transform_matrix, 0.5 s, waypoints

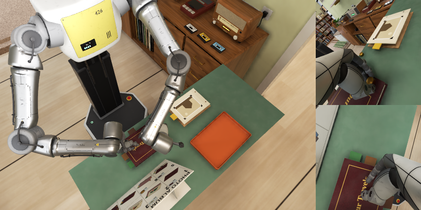R 514 -114 55, 24 67 -70, -23 -66 -71, 11, tips 15 31 134, 16 69 135, 7 47 80, -11 44 72. L 563 39 48, 0 0 -100, 81 -58 0, 14, tips 16 -34 134, 26 -65 135, 6 -64 134, -11 -43 68. Base. Camera 851 -246 1108, -38 32 -87, 63 78 1
right matrix: 0.943 -0.230 0.242 0.514 -0.333 -0.664 0.669 -0.114 0.007 -0.711 -0.703 0.055; gripper: 0.011; thumb: 0.015 0.031 0.134; index: 0.016 0.069 0.135; middle: 0.007 0.047 0.080; ring: -0.011 0.044 0.072
left matrix: 0.583 0.813 0.000 0.563 0.813 -0.583 -0.001 0.039 -0.001 0.000 -1.000 0.048; gripper: 0.014; thumb: 0.016 -0.034 0.134; index: 0.026 -0.065 0.135; middle: 0.006 -0.064 0.134; ring: -0.011 -0.043 0.068
base: 0.000 0.000 0.000

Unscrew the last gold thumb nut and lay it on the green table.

right matrix: 0.942 -0.235 0.238 0.513 -0.334 -0.666 0.667 -0.114 0.002 -0.708 -0.706 0.049; gripper: 0.024; thumb: 0.016 0.031 0.134; index: 0.013 0.096 0.136
left matrix: -0.451 0.893 0.000 0.564 0.893 0.451 0.000 0.040 0.000 0.000 -1.000 0.047; gripper: 0.000; thumb: 0.017 -0.048 0.130; index: 0.024 -0.056 0.133; middle: 0.006 -0.059 0.132; ring: -0.011 -0.045 0.062
